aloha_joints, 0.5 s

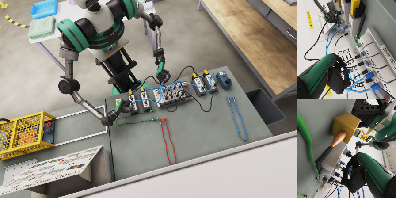R joints 29 47 -39 68 -43 82 -8, 472 -190 91, 56 80 -22, -82 57 -1, 1, tips 19 34 106, 19 57 107, 7 45 63, -10 43 56, -22 41 51. L joints 19 43 -41 112 21 -21 -54, 539 94 146, 94 4 -34, -4 100 -1, 2, tips 16 -34 106, 19 -57 108, 6 -45 63, -11 -43 56, -22 -42 51. Torso joints 335. Base. Camera 900 -344 992, -38 26 -89, 69 71 -9
[0.336, 0.757, -0.716, 1.959, 0.365, -0.368, -0.941, 0.02, 0.016, -0.034, 0.106, 0.019, -0.057, 0.108, 0.006, -0.045, 0.063, -0.011, -0.043, 0.056, -0.022, -0.042, 0.051, 0.512, 0.818, -0.680, 1.195, -0.757, 1.435, -0.141, 0.01, 0.019, 0.034, 0.106, 0.019, 0.057, 0.107, 0.007, 0.045, 0.063, -0.010, 0.043, 0.056, -0.022, 0.041, 0.051, 0.335, 0.000, 0.000, 0.000]

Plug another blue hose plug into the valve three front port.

[0.336, 0.757, -0.716, 1.958, 0.365, -0.368, -0.941, 0.00, 0.018, -0.041, 0.103, 0.020, -0.049, 0.104, 0.007, -0.045, 0.063, -0.011, -0.044, 0.055, -0.022, -0.042, 0.051, 0.505, 0.817, -0.680, 1.198, -0.757, 1.431, -0.145, 0.00, 0.019, 0.049, 0.098, 0.022, 0.043, 0.097, 0.007, 0.045, 0.063, -0.010, 0.043, 0.055, -0.021, 0.041, 0.052, 0.335, 0.000, 0.000, 0.000]
